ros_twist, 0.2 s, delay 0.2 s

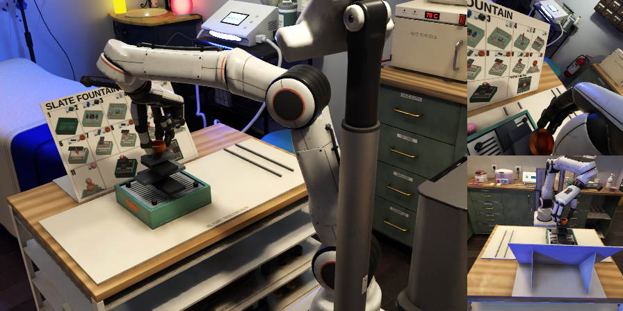R 623 70 187, -2 -1 -100, 46 -89 0, 48, tips 21 32 177, 34 101 178, 9 101 178, -14 57 93, -30 55 84. Base. Camera -448 727 740, 68 -59 -43, -67 -74 -5

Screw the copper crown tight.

twist: {linear: {x: 0.000, y: 0.000, z: 0.003}, angular: {x: 0.00, y: 0.00, z: 1.50}}
gripper: {position: 0.047}
thumb: {thumb_x: 0.000, thumb_y: 0.000, thumb_z: 0.000}
index: {index_x: 0.000, index_y: 0.000, index_z: 0.000}
middle: {middle_x: 0.000, middle_y: 0.000, middle_z: 0.000}
ring: {ring_x: 0.000, ring_y: 0.000, ring_z: 0.000}
little: {little_x: 0.000, little_y: 0.000, little_z: 0.000}
cmd_vel: {linear: {x: 0.000, y: 0.000}, angular: {z: 0.00}}
